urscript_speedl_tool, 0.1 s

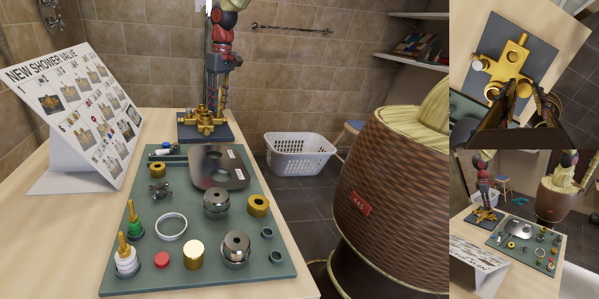R -2 280 785, 0 100 1, 74 0 67, 32. Camera 372, 4 51 86, 100 -8 0

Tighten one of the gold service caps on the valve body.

speedl(in_tool([0.000, 0.000, 0.000, -0.01, 0.00, 0.55]), a=5)
rq_move(255)
